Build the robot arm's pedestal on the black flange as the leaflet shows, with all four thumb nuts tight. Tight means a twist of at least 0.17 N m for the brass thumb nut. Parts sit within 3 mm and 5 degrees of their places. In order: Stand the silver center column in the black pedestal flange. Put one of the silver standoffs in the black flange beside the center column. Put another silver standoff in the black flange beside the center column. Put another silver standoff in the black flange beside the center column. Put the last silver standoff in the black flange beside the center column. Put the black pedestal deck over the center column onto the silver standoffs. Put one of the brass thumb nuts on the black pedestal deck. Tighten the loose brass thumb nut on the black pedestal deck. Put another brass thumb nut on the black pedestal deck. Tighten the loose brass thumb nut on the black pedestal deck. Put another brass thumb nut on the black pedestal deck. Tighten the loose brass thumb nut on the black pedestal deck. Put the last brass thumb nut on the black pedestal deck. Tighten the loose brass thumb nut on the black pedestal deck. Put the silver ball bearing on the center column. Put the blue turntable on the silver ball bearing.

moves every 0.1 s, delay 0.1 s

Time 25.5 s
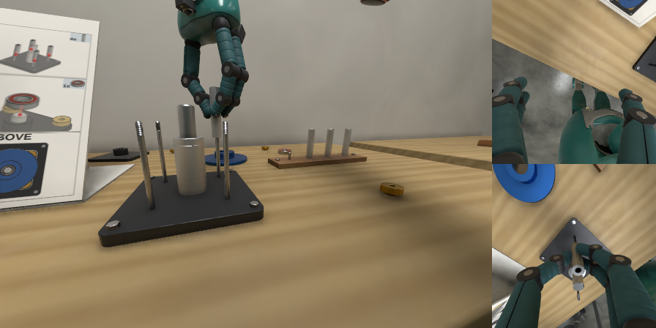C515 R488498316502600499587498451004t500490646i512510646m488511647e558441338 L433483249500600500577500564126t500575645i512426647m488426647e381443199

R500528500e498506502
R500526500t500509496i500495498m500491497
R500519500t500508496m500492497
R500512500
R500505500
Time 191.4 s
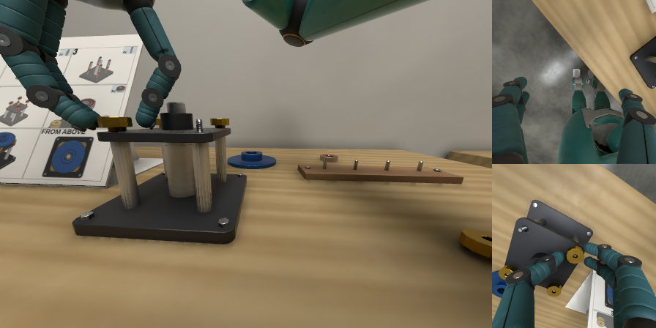C515 R470500292500600500410500457027t500478646i512521647m488522647e526456340 L433482249500600500577500564126t500575645i512426647m488426647e381443200

Ri500494500m500494500
R500500500500504500500t500505498i500496499m500496499
R500500500500524500500t500514494i500490496m500490496
R501501500500546500500t500523489i500484493m500484493
R500500499500555500500t500525488i500482492m500482492
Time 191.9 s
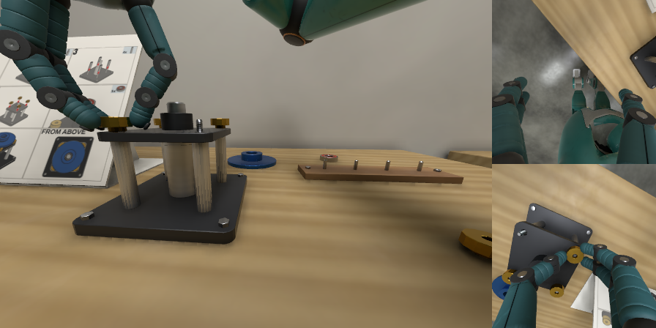C515 R470500292500600500404500472017t500482646i512516647m488516647e526455339 L433482249500600500577500564126t500575645i512426647m488426647e381443200

R500499499500558500500e503487498
R500500499500558500500
R500500499500558500500
R499499499500558500500e502489498
R499499500500558500500
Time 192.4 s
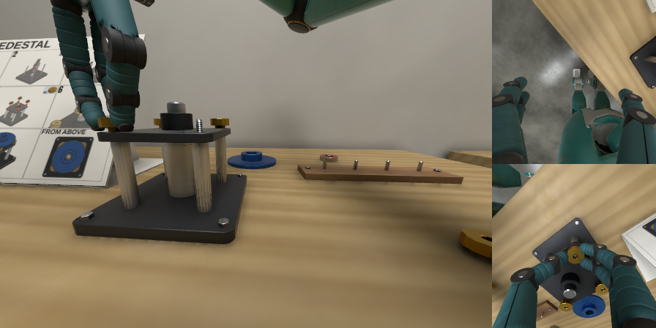C515 R470500292500600500429500570015t500484645i512516646m488515646e527450339 L433482249500600500577500564126t500575645i512426647m488426647e381443200

R499499500500558500500e503488498
R499499500500557500500
R499499500500557500500e502487496
R499499501500558500500
R499499501500558500500
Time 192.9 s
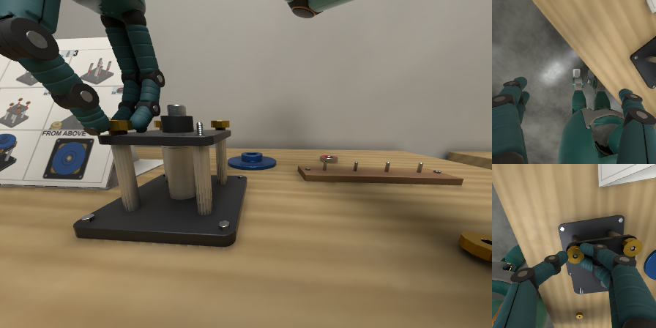C515 R469500291500600500529500596015t500484645i512516646m488515646e528444337 L433483249500600500577500564126t500575645i512426647m488426647e381443199

R500499501500558500500e503488496
R500499501500557501500
R500499501500557500500
R500499501500558500500e503488496
R501499501500556500500
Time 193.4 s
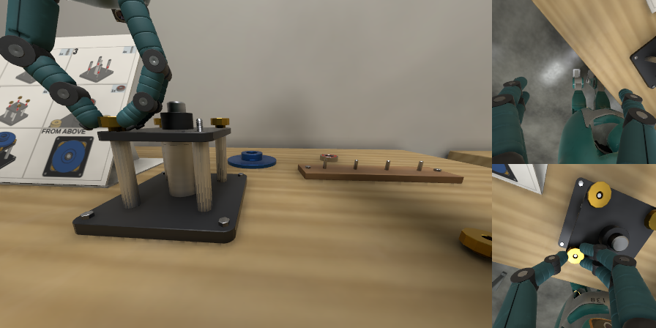C515 R469500292500600500598500518015t500483645i512516646m488515646e530438335 L433482249500600500577500564126t500575645i512426647m488426647e381443200

R501499501500550500500
R501499500500542500500e501490495
R500499499500535500500i500485494m500480492
R500499498500527500500
R500499498500516500500
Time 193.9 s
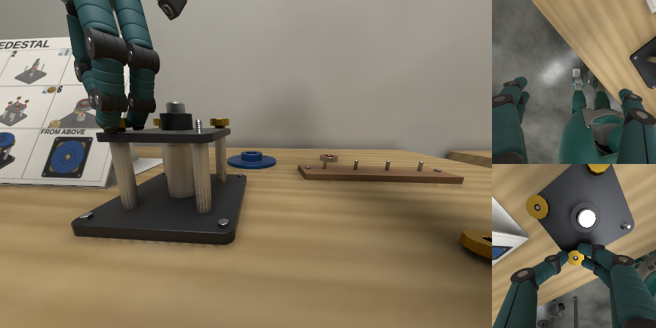C515 R469500293500600500577500437014t500484645i512513646m488517647e531433333 L433482249500600500577500564126t500575645i512426647m488426647e381443199

hold
hold
R499499498499515500500i500488495
R499499498499527500500
R498499497500519501500m500478491
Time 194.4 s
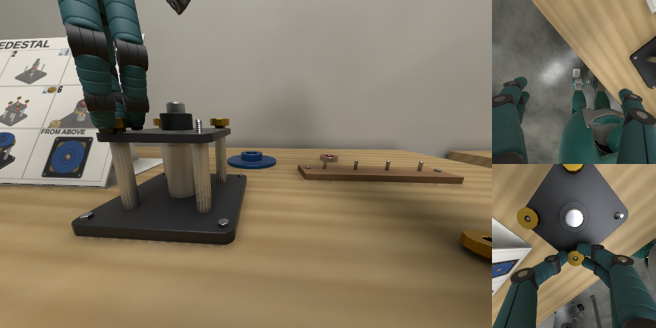C515 R470500293501600500561500421014t500484645i512511645m488518647e531432333 L433482249500600500577500564126t500575645i512426647m488426647e381443199

R497499497500507501500
Ri500492496m500476490
hold
Rt500517492i500494497m500482493
R497498497t500506498i500498499m500494498
R497496497t500499500i500501500m500501500
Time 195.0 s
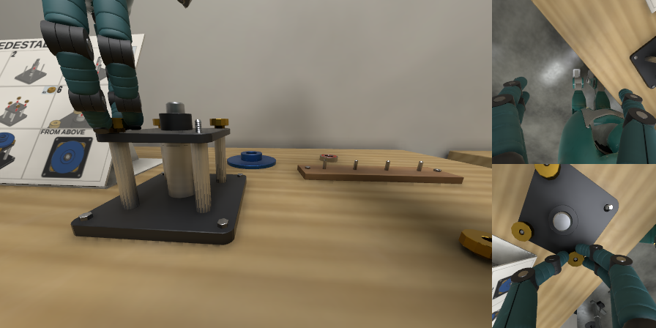C515 R470500293500600500547500412013t500484645i512511645m488519647e532431332 L433482249500600500577500564126t500575645i512426647m488426647e381443199

R497490497t500498500i500502500m500502500
R498483498t500497500i500502500m500503500
R502476502t500497500i500503500m500504500e508488495
R507471506t500493500i500511501m500506500
R515473512t500494500m500504500
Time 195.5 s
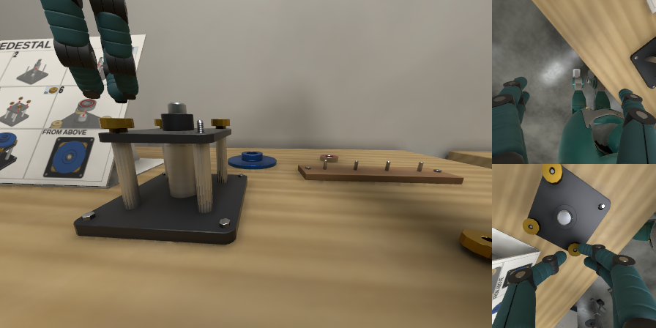C515 R470492293500600500547500411022t500480646i512514646m488523647e534428331 L433482249500600500577500564126t500575645i512426647m488426647e381443200

R521479517t500495500i500509501
R521485516m500500499
R517490513i500502500
R509496507
hold
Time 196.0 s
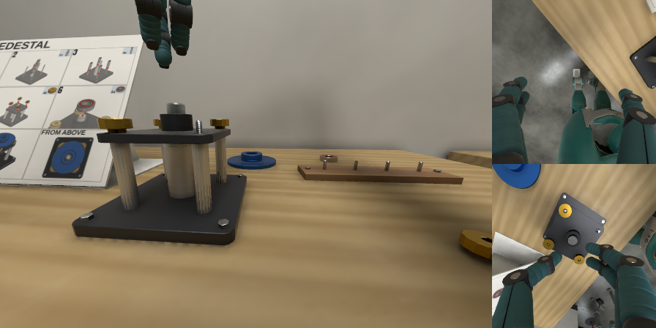C515 R480482300499600500547500412034t500474646i512524647m488525647e547427332 L433482249500600500577500564126t500575645i512426647m488426647e381443199

hold
hold
B499503494
B498509485
B496515474
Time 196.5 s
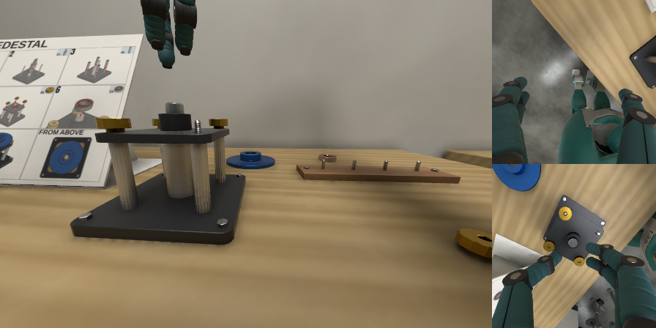C515 R480483301500600500547500412034t500474646i512525647m488525646e547427332 L433482249500600500577500564126t500575645i512426647m488426647e381443199

B494521465
B493526456
B493530449
B492533444
B492534440
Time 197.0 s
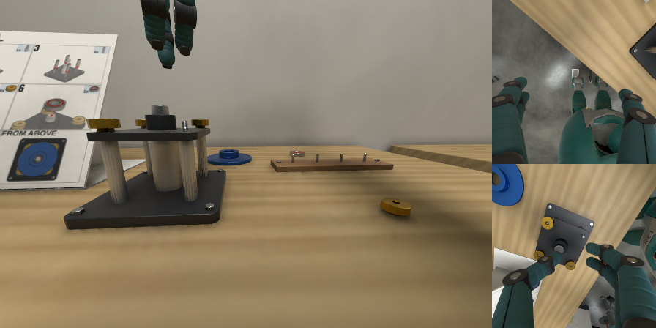C515 R480482301500600500547500412034t500474646i512525647m488525646e546427334 L433482249500600500577500564126t500575645i512426647m488426647e382443198

B492535439
B492535440
B492534442
B492531446
B493527452
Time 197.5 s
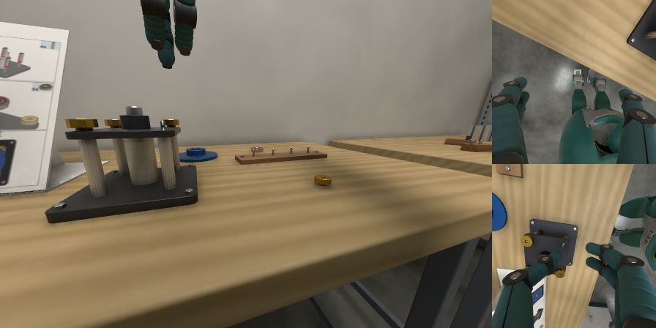C515 R480482301500600500547500412034t500474646i512525647m488525646e546427334 L433482249500600500577500564126t500575645i512426647m488426647e382443198

B494523460
B496518469
R500500501 B497512478
B498506489
hold
